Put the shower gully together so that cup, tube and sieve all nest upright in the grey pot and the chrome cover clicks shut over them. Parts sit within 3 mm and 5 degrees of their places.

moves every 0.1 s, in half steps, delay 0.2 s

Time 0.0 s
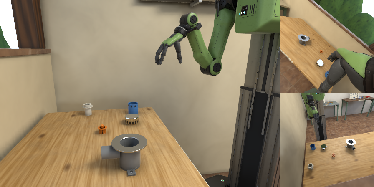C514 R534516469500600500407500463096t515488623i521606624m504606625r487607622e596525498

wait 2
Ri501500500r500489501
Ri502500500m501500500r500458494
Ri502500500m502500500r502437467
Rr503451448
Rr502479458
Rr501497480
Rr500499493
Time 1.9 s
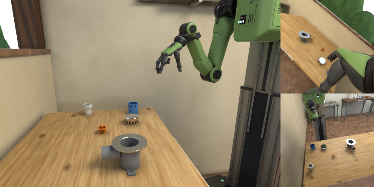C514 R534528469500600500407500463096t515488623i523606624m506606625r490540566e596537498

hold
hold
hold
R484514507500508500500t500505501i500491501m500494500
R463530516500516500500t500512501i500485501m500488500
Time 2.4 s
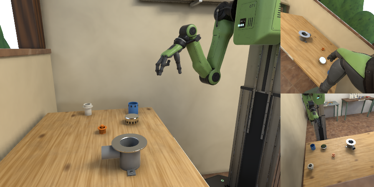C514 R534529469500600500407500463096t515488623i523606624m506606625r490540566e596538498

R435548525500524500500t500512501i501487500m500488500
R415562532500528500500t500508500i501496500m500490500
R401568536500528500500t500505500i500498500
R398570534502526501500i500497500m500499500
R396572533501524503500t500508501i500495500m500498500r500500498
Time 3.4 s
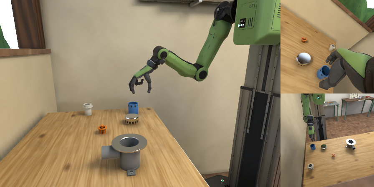C514 R495559483501600500400501499068t515505625i524588625m506589625r490540566e581533513

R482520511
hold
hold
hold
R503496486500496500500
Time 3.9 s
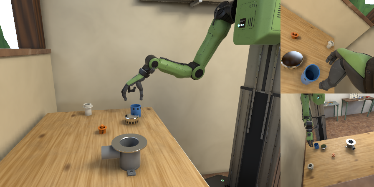C514 R488566486500600500400500502070t515504625i524589625m506589625r490540566e579532514

R510494471500490500500
R515492453500484500500
R519494446500480500500
R515500453500482500500
R511508469500488500500
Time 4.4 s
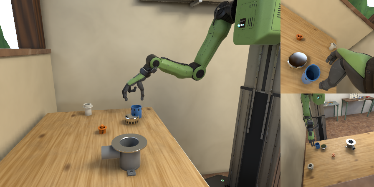C514 R490565479500600500400500494070t515504625i524589625m506589625r490540566e581533509

R506510485
hold
hold
hold
hold
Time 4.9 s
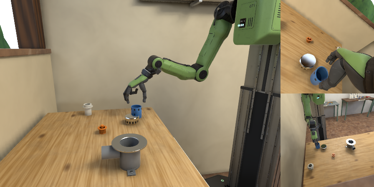C514 R492566474500600500401500487070t515504625i524589625m506589625r490540566e582534507

R501518498500498500500
R501534498
R500538500500498500500
R500528500
R500516500
hold
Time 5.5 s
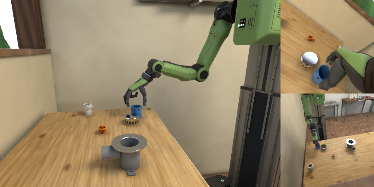C514 R492573474500600500401500485070t515504625i524589625m506589625r490540566e583534506

hold
hold
Rt500507500i500491500m501492500
Rt500511500i500488500m501488500
Rt500511500i500488500m500488500
Rt500509500i500495500m500495500
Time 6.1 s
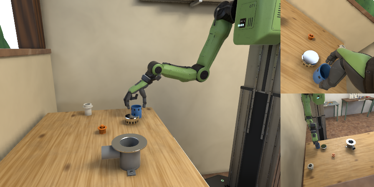C514 R492574474500600500401500485057t515510625i524581625m507582625r490540566e583535506

Rt500500499i500499500m500499500
Rt501505499i499498499m500498499r500500499
Rt501509499i499495499m500496498r500500497
Rt501512499m500495498
Rt500513499i500493500m500494499r500500497
Rr500500497
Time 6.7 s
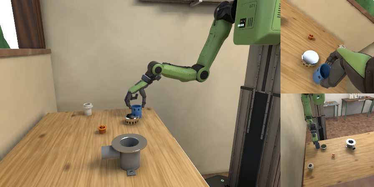C514 R492574474500600500401500485051t515512624i524578625m506578625r490540564e583535507

hold
Rt501512499r500500497
hold
R501492498t501510499i499494499r500501497
R501478498t501509499i499495499m500495499
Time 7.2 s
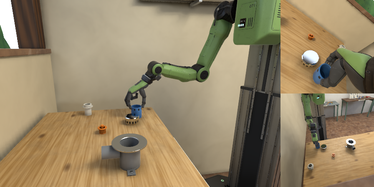C514 R492574474500600500401500485050t515513624i524578626m507578625r490540560e583535507

R499458493t501508499m500496499r500501498
R500436484500498500500t501508500i500496500r500501499
R502424464500490500500t501507500i500497500m500497500r500502499
R503422442500482500500r500501500
R505434418500472500500t500507500r500500501
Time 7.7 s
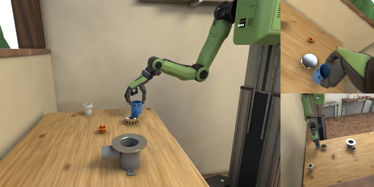C514 R492564472500600500401500484051t515512624i524578626m507577625r490542557e581534504

R506452400500466500500
R505472395500464500500r500500501
R504486399500466500500r500500501
R506496416500472500500
R505500438500480500500
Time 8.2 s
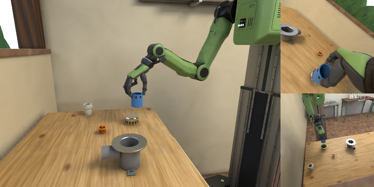C514 R493551449500600500409500458051t515512625i524578626m507578626r490542558e576529486

R505500464500490500500
R502500485498496499500
hold
R501498498
hold
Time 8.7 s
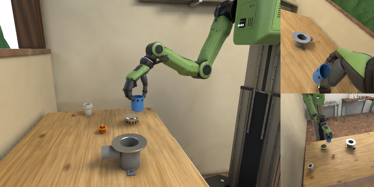C514 R494551438500600500415500447051t515512625i524578626m507578626r490542558e576527480

hold
B501500501
B506500509
B515500525
B525501543
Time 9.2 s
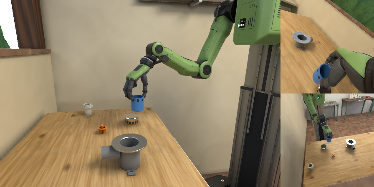C514 R494550437500600500415500447051t515512625i524578626m507578626r490542558e575527479

R494504494 B534502558
R495504493 B539502566
B541503568
B539502565
B535502557
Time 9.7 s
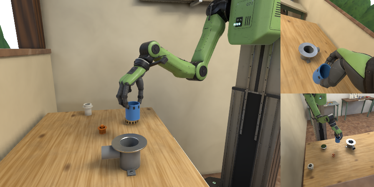C514 R489551403500600500426500432051t515512625i524578626m507578626r490542558e560527457

B527501544
B517501528
R502496505
R502494508499500502500
R503496506
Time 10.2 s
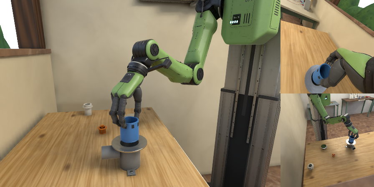C514 R489551371500600500439501421051t515512625i524578626m507578626r490542558e552527439

hold
hold
hold
hold
hold
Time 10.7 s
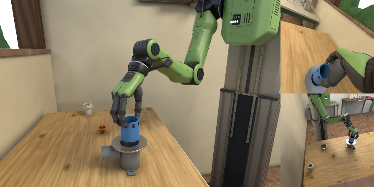C514 R489551372500600500438500421051t515512625i524578626m507578626r490542558e552527440

R497510505500502500500
R493522508500504500500
R494528506
R499526502
R502528501
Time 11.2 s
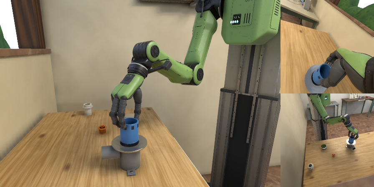C514 R489553373500600500437500422051t515512625i524578626m507578626r490542558e552528442

R502534501
R500538500500502500500
R500538500
R502532501
R502524501
